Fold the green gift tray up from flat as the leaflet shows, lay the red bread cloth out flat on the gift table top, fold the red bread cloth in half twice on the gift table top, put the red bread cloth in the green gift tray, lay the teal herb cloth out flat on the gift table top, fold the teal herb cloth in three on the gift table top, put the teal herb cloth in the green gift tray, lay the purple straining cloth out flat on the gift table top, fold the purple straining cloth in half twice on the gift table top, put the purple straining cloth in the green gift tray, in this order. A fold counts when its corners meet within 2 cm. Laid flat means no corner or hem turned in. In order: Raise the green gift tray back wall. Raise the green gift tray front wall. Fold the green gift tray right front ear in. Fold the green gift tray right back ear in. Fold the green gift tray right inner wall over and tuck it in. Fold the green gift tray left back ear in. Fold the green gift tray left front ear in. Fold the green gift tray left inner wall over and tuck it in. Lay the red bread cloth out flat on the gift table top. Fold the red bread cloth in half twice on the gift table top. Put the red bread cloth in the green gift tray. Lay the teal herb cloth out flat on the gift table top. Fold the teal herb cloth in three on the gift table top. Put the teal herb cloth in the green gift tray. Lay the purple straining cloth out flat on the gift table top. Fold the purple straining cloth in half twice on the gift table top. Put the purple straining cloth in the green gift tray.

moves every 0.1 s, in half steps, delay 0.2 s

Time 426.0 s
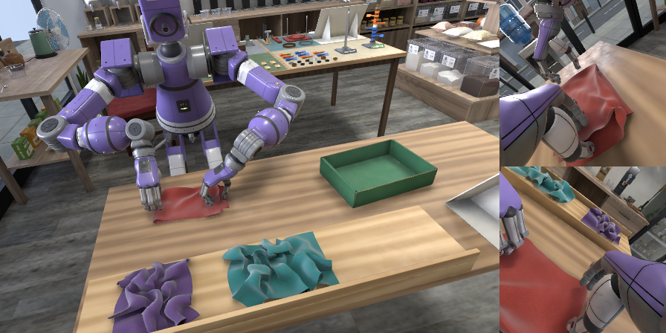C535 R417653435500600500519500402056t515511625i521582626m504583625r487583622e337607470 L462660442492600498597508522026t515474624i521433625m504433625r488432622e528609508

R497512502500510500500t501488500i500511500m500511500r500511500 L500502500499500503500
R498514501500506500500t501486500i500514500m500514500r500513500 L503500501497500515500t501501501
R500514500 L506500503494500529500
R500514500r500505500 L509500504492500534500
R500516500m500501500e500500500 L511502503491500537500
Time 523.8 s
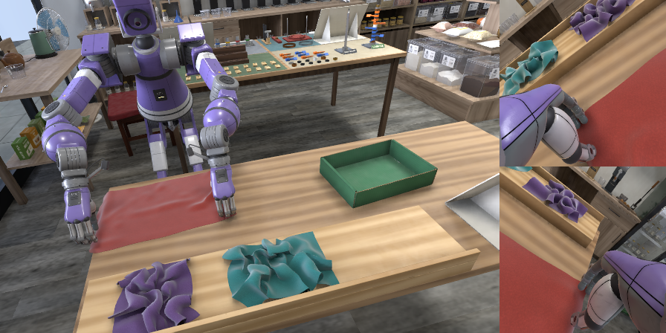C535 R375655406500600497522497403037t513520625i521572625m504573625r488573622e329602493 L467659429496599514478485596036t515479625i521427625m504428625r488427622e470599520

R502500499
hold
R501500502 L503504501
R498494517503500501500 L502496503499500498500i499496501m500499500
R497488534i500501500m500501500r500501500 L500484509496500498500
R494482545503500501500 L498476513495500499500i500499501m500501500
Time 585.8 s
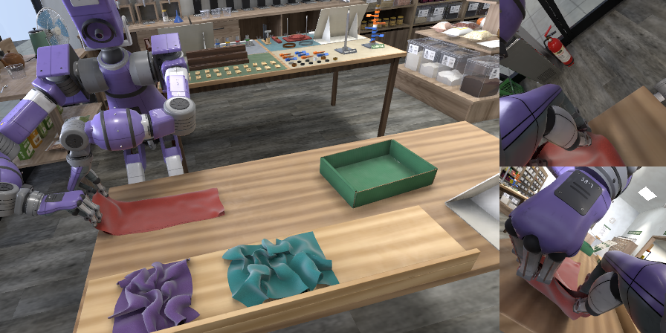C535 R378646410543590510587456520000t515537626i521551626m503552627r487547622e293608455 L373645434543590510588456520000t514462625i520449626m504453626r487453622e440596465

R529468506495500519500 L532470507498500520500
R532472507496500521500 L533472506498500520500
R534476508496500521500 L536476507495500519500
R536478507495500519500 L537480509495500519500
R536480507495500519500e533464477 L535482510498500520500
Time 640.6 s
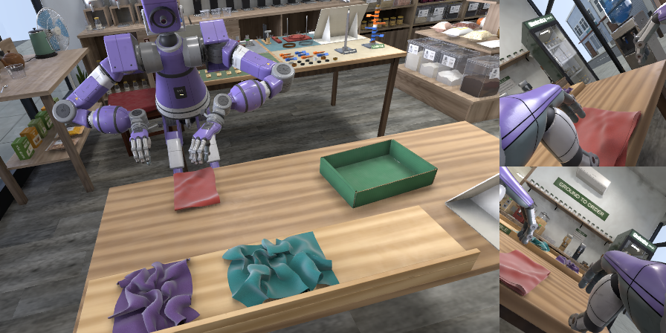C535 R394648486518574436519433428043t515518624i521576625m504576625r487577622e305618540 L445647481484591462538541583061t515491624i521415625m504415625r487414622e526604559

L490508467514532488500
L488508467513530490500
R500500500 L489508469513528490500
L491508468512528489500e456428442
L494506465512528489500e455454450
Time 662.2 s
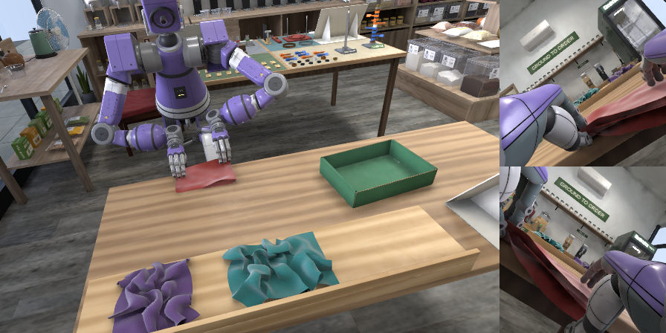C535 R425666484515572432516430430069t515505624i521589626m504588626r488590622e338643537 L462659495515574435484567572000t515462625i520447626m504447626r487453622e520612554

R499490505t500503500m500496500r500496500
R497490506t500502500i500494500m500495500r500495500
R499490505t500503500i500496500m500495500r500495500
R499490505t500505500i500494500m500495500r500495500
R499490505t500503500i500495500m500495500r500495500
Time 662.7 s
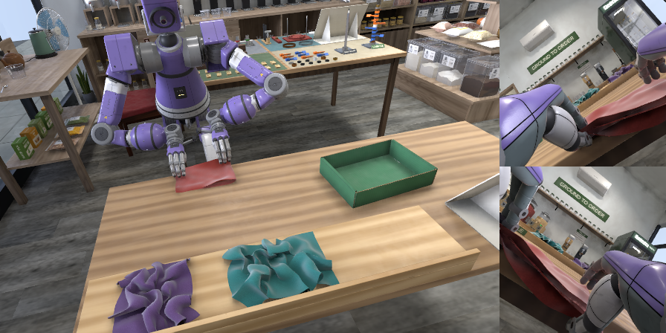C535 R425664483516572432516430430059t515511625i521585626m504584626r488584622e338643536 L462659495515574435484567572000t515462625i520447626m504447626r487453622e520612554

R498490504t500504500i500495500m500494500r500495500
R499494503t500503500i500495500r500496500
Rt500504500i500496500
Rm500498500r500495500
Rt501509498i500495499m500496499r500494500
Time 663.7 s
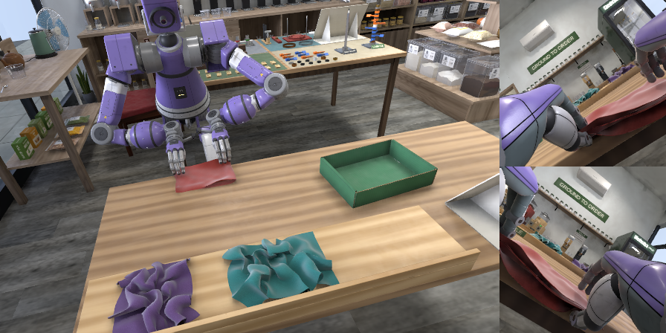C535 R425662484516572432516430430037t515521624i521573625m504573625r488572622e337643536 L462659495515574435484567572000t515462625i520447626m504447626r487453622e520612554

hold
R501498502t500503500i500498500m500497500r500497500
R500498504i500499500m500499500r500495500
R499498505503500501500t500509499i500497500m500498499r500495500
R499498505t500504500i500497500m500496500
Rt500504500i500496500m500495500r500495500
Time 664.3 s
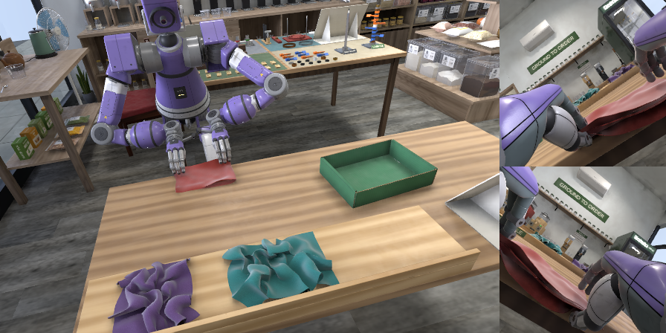C535 R425661485515572432516431430036t515521624i521573625m504573625r488571622e337643536 L462659495515574435484567572000t515462625i520447626m504447626r487453622e520612554

R499500503t500502500i500494500m500494500r500495500
R499498505503500501500t500503500i500491500m500495500r500495500
R499498505t500506500i500494500m500493500r500495500
R499498505t500509500i500496500m500495500r500495500
R499498505t500504500i500496500m500495500r500495500e500496496
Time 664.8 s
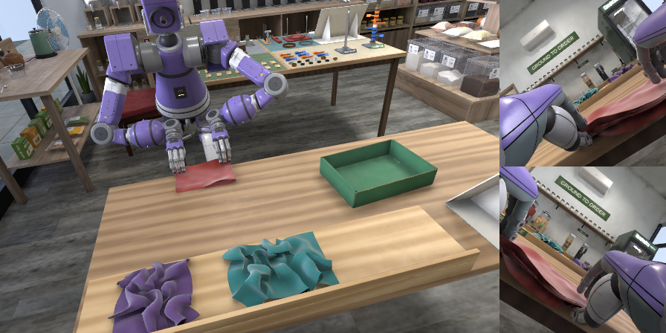C535 R425661486515573434516432429024t515527624i521566625m504566625r488565622e337643537 L462659495515574435484567572000t515462625i520447626m504447626r487453622e520612554

R499498505503500501500t500504500m500495500r500495500
Rt500503500i500496500m500495500r500495500
R499500503t500504500i500496500m500495500r500495500
Rt500504500i500496500m500495500r500495500
Rt500504500i500495500m500495500r500495500
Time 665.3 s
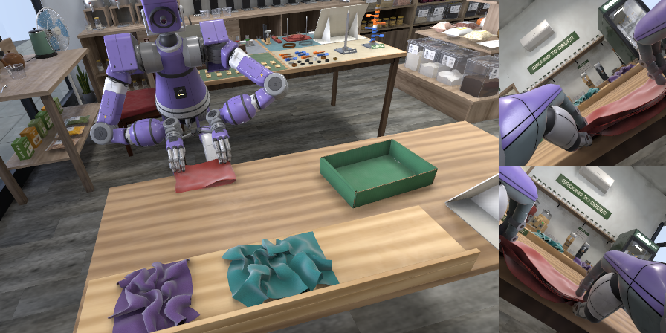C535 R424661487515574435516433427008t515535624i521558625m504557625r488556622e337643536 L462659495515574435484567572000t515462625i520447626m504447626r487453622e520612554

Rt499504500i500495500m500495500r500495500
Rt500505500i500495500m500494500r500495500
Rt500507499i500494499m500493499r500496500
Rt500506499i500493498m500496498
R501496497t500510497i500495498m500495497 L501496497
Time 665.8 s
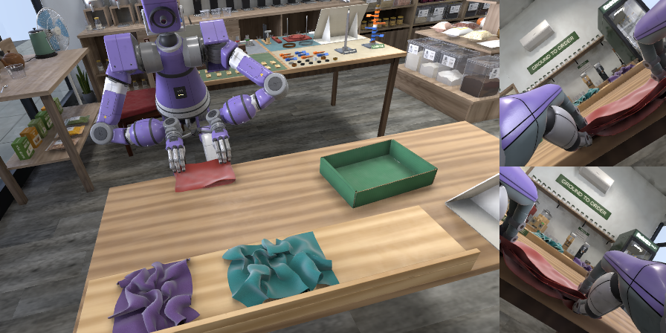C535 R424660487515574435516433428002t515537625i521554626m504553627r488550622e337643536 L462659495515574435484567572000t515462625i520447626m504447626r487453622e520612554

R504482491503500501500t501517495i499492497m501494497 L502484492503500501500
R503468485504500500500t502523492i499489496m501492496 L502474487
R504462484505500501500t502523491i499488495m501492496 L503468485505500501500e507476492
R503460482505500501500t502522492 L504464484505500501500e508470491
R507452475505500501500 L507456475507500500500e510464494
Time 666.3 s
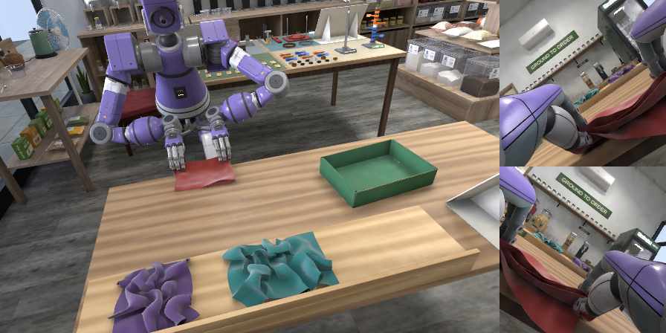C535 R425656485515576436516435426000t515538626i521553626m504551626r488547622e337642535 L462655494515575436484566574000t515462625i520447626m504447626r487453622e521610554

R507446468508500502500 L507448468508500502500e512460493
R508444466510500501500 L508444466508500502500e512456493
R506446467510500501500 L509446467508500502500e510458494
R508444466508500502500 L508444466510500501500e508456493
R506454471506500503500 L506454471508500502500e506464494
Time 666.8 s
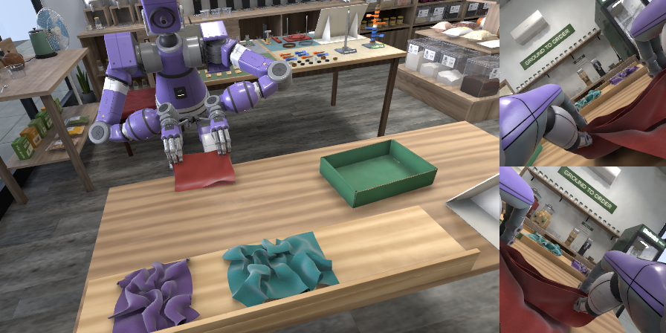C535 R426642478514580442517440422000t516539625i522553626m504551626r488547622e341639527 L464642486513580441483560578000t515462625i520447626m504447626r487453622e524600552

R503474485 L503474485
hold
R500498500 L500498500500500500500
hold
hold
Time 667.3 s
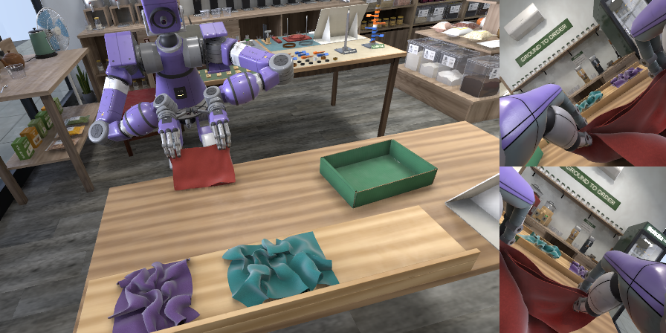C535 R427635473513583445518444420000t516539625i522553626m504551626r488547622e345635520 L465635482512583445482556581000t515462625i520447626m504447626r487453622e525593551

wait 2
R496522514497500499500 L498522513497500499500
R494542526495500499500e479514528 L495544524492500498500
R493552532492500498500e476516534 L492552530490500499500
R493552532489500497500e479518535 L492552530490500499500
R493554532490500499500e480518537 L492552530492500498500
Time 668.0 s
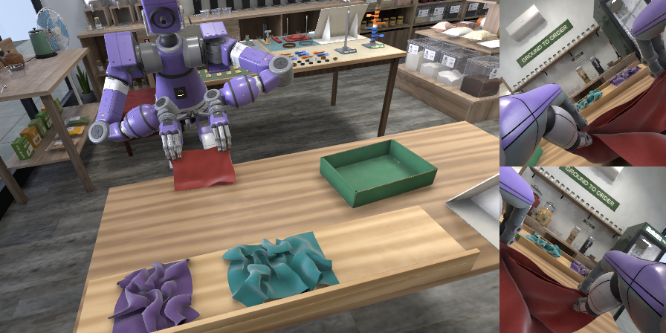C535 R427639476513581443518442421000t516539625i522553626m504551626r488547622e343637523 L465639484513581443482558579000t515462625i520447626m504447626r487453622e525596552

R495550531492500498500e483516535 L494550529492500498500
R493542525495500499500e488512528 L495540524495500499500
R495532519496500500500e490508519 L497532515496500498500
R497524515497500499500 L497526511497500499500
R497526515497500499500 L497524511497500499500
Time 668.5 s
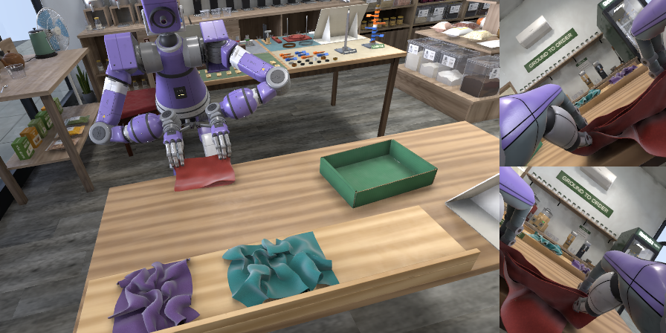C535 R425652484514576437517435426000t516539625i522553626m504551626r488547622e338641532 L463652491514576437483565575000t515462625i520447626m504447626r487453622e522606553

R496526516497500499500 L496526514497500499500
R496522514497500499500 L496524514497500499500
R499514510 L498514508
hold
hold
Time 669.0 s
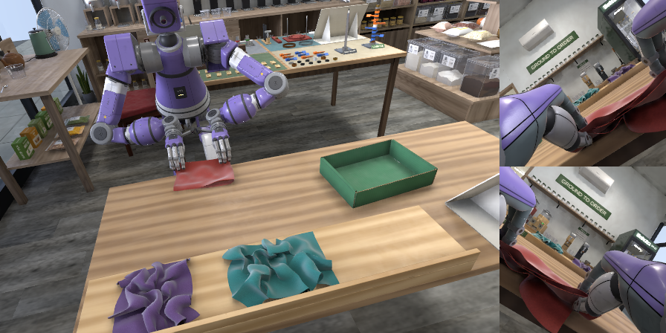C535 R424658488515574435516433427000t516539625i522553626m504551626r488547622e337643537 L462659495515574435484567573000t515462625i520447626m504447626r487453622e520611554

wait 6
R499500503
R499500505t501519493i498489496m501494497r500501500
R498500508t500508496i499497498m500501498r500507500
R497498511t500503499i499499499m500501499r500506500
R498498513t499496499i500506499m500507499r500507499
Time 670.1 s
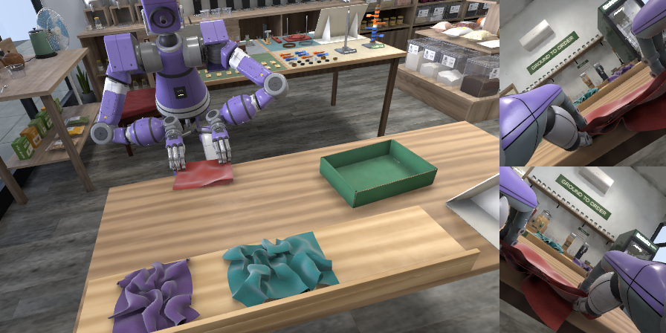C535 R424659489515574435516433428000t516539625i522553626m504551626r488547622e336643537 L462659495515574435484567573000t515462625i520447626m504447626r487453622e520612554

R500498516t499499499i500502499m500503499r500504500
R501498518t499493499i500508499m501509499r500508500
R503498517t500497500i500502500m500503500r500504500
R502500515t500493500i500507500m500507500r500508500e503502501
R503500514t500496501i500503501m500503501r500505500
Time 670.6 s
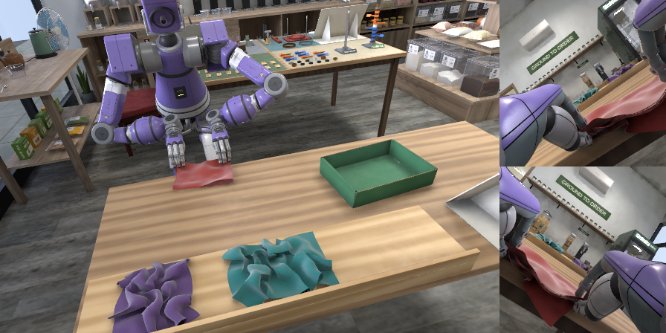C535 R424659492515574435516433428007t515536624i521558625m504558625r488557621e336644539 L462659495515574435484567573000t515462625i520447626m504447626r487453622e520612554

R514504504497500499500t500492500i500508500m500508500r500509500
R524510493t500497500i500502500m500502500r500503500
R530512488496500500500t501493500i500507500m500506500r500507500
R532512484495500499500t500490500i500510500m500510500r500510500
R525504479t500485500i500515500m500515500r500513500
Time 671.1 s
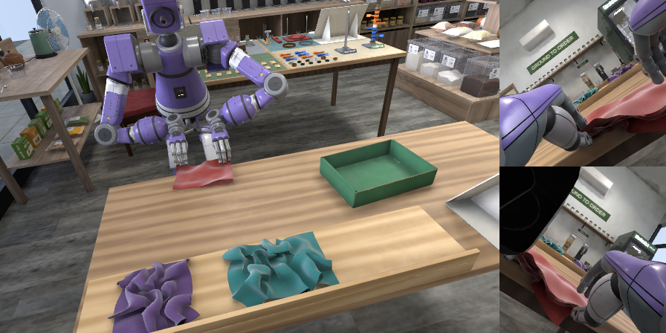C535 R426659494515573434516432428024t515527624i521566625m504567625r488567621e339646540 L462659495515574435484567573000t515462625i520447626m504447626r487453622e520612554

R516502475t500485500i500515500m500515500r500514500
R511500475r500510500 L500502500497500499500
R511500475e511496482
R509498476i500501500
R509498476
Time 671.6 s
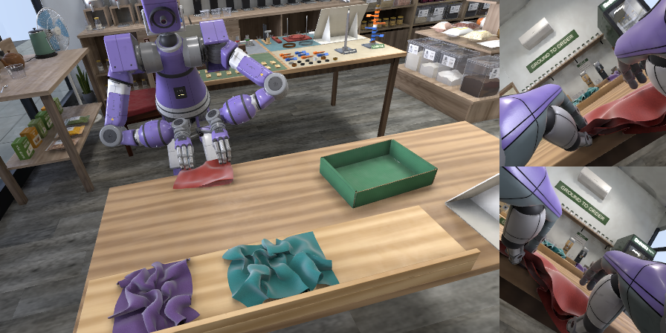C535 R432661490516571431516429431056t515511624i521583625m504583625r488582622e345647538 L462659495515575436483566573000t515462625i520447626m504447626r487453622e520612554

R506500483
R503500489
R502500492 L500500500
R502498492
R501498495
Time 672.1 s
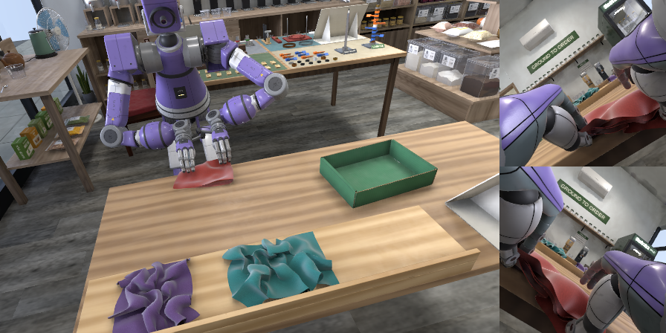C535 R434661484515571432516430430063t515508624i521585625m504585625r487586621e347646535 L462659495515575435483567573000t515462625i520447626m504447626r487453622e520612554

hold
hold
Rt501501500
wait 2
R497500499t500501500
R495498499
R492498498
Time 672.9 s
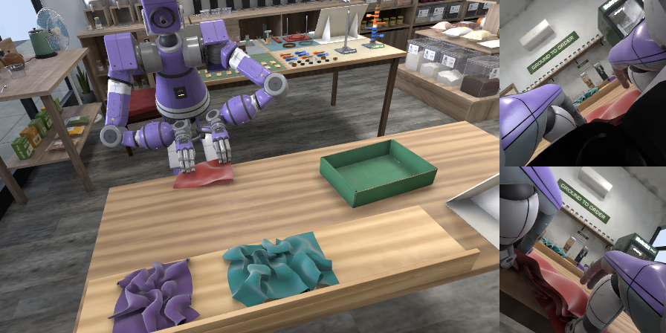C535 R435661483515572432516430430062t515508624i521585625m504585625r487586621e347646534 L462659495515574435484567573000t515462625i520447626m504447626r487453622e520612554

R489498497
R486498496
R485496497
R486496499
R487496498
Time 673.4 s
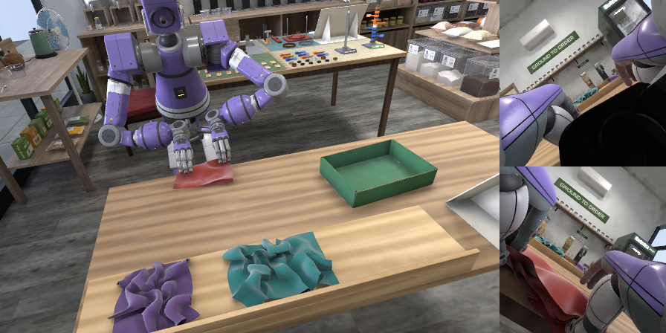C535 R432660482515571432515430430062t515508624i521585625m504585625r487586621e345645535 L462659495515574435483567573000t515462625i520447626m504447626r487453622e520612554

R487496498
R486496499e477488492
R486498499
R487498498
R486498496
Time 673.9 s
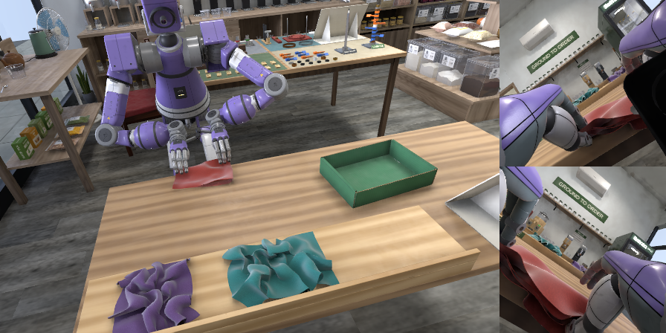C535 R428660481514571431515430430062t515508624i521585625m504585625r487586621e341644534 L462659495515575435483567573000t515462625i520447626m504447626r487453622e520612554

R486498496
R486498496
R486498496
hold
hold
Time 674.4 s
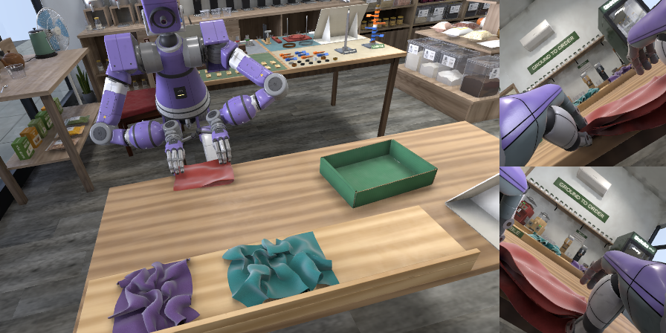C535 R425659481515572432516430430062t515508624i521585625m504585625r487586621e337642534 L462659495515574435484567572000t515462625i520447626m504447626r487453622e520612554

hold
R497504506t500499500i500501500m500501500r500501500
R495508515t500498500i500502500m500502500r500502500
R495508519
R497508518t500497500i500502500m500502500r500502500
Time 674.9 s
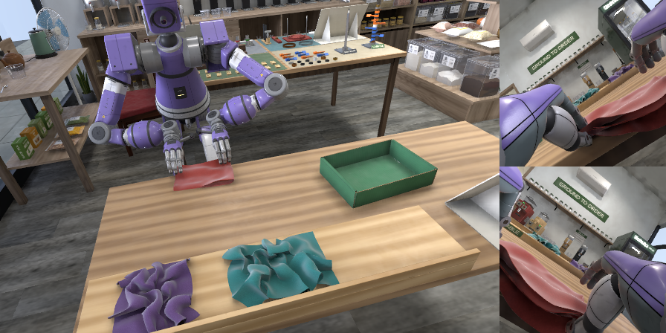C535 R423659481515572432516430430063t515508624i521586625m504586625r487586621e336642534 L462659495515574435484567572000t515463625i520447626m504447626r487453622e520612554

R498510520i500502500m500502500r500502500
R499508523t500497500i500502500m500503500r500502500
R500508525503500501500t500497500i500503500m500503500r500503500e500502507
R499508523e500502504
R499508522t500497500i500503500m500503500r500503500
